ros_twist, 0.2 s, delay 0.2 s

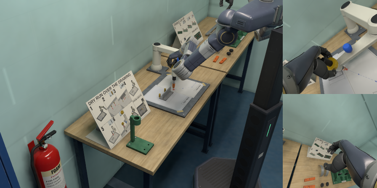R 557 -359 504, 34 0 -94, 94 0 34, 41, tips 15 19 124, 23 74 125, 6 75 125, -10 40 66, -22 39 59. L 501 152 204, 0 0 -100, -92 -39 0, 44, tips 15 -16 124, 24 -75 125, 6 -74 125, -10 -40 66, -21 -39 59. Base. Camera -778 1389 1161, 67 -49 -56, -60 -80 0

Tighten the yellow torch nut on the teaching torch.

right_twist: {linear: {x: 0.000, y: 0.000, z: 0.000}, angular: {x: 0.00, y: 0.00, z: 0.00}}
right_gripper: {position: 0.041}
right_thumb: {thumb_x: 0.000, thumb_y: 0.000, thumb_z: 0.000}
right_index: {index_x: 0.000, index_y: 0.000, index_z: 0.000}
right_middle: {middle_x: 0.000, middle_y: 0.000, middle_z: 0.000}
right_ring: {ring_x: 0.000, ring_y: 0.000, ring_z: 0.000}
right_little: {little_x: 0.000, little_y: 0.000, little_z: 0.000}
left_twist: {linear: {x: 0.000, y: 0.000, z: 0.000}, angular: {x: 0.00, y: 0.01, z: -0.73}}
left_gripper: {position: 0.026}
left_thumb: {thumb_x: -0.001, thumb_y: -0.008, thumb_z: 0.000}
left_index: {index_x: 0.000, index_y: 0.008, index_z: 0.000}
left_middle: {middle_x: 0.000, middle_y: 0.013, middle_z: -0.001}
left_ring: {ring_x: 0.000, ring_y: 0.000, ring_z: -0.013}
left_little: {little_x: 0.000, little_y: 0.000, little_z: 0.000}
cmd_vel: {linear: {x: 0.000, y: 0.000}, angular: {z: 0.00}}
